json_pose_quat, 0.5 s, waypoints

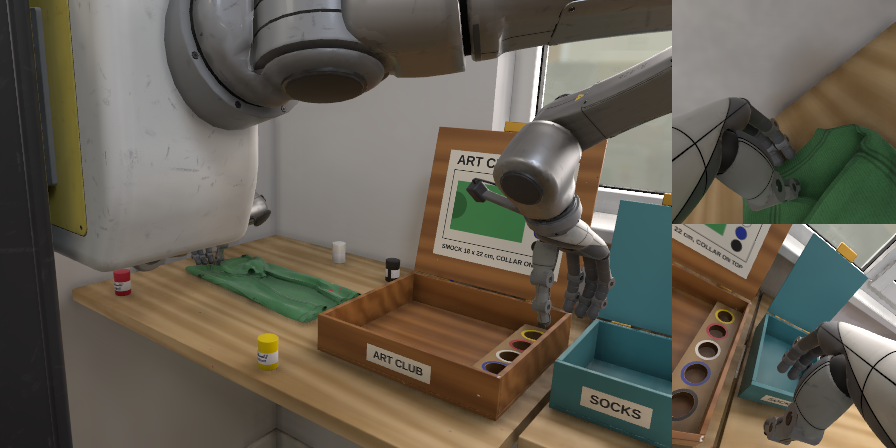R 500 -310 173, 0 0 -100, 97 -26 0, 56, tips 13 15 134, 25 87 135, 6 87 135, -11 87 132. L 608 581 16, -1 0 -100, -4 -100 0, 24, tips 15 -31 134, 25 -70 135, 6 -71 135, -11 -71 131. Base. Camera -254 -548 471, 74 62 -25, 65 -76 2
{"right": {"position": [0.500, -0.310, 0.173], "rotation": [0.002, -0.793, -0.609, -0.001], "gripper": 0.056, "thumb": [0.013, 0.015, 0.134], "index": [0.025, 0.087, 0.135], "middle": [0.006, 0.087, 0.135], "ring": [-0.011, 0.087, 0.132]}, "left": {"position": [0.608, 0.581, 0.016], "rotation": [0.001, -1.000, 0.019, 0.003], "gripper": 0.024, "thumb": [0.015, -0.031, 0.134], "index": [0.025, -0.070, 0.135], "middle": [0.006, -0.071, 0.135], "ring": [-0.011, -0.071, 0.131]}, "base": [0.000, 0.000, 0.000]}

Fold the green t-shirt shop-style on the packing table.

{"right": {"position": [0.501, -0.310, 0.173], "index": [0.025, 0.086, 0.135]}, "left": {"position": [0.608, 0.581, 0.015], "gripper": 0.011, "thumb": [0.017, -0.037, 0.134], "index": [0.025, -0.063, 0.135], "middle": [0.006, -0.063, 0.135], "ring": [-0.011, -0.063, 0.131]}}
